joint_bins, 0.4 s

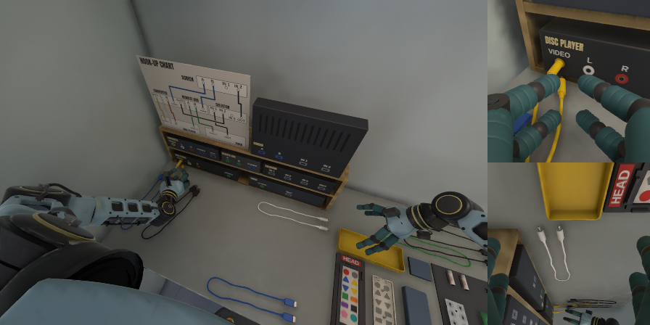R joints 63 46 -85 73 107 -62 -169, 515 -193 922, -4 50 -87, -100 -8 0, 112, tips 19 -66 131, 19 66 131, -19 66 131, -19 -66 131. L joints 11 64 -67 84 -49 -55 -130, 467 502 860, 85 44 -30, 46 -89 0, 14, tips 19 15 131, 19 -15 131, -19 -14 131, -19 15 131. Torso joints 823. Base. Head 26 49. Camera 124 35 1521, 59 29 -75, 43 -90 0

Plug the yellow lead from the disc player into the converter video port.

128 128 128 128 128 128 128 255 128 128 128 128 128 128 128 128 128 128 128 128 130 121 128 115 123 133 133 31 128 128 128 128 128 128 128 128 128 128 128 128 128 128 128 128 128 128
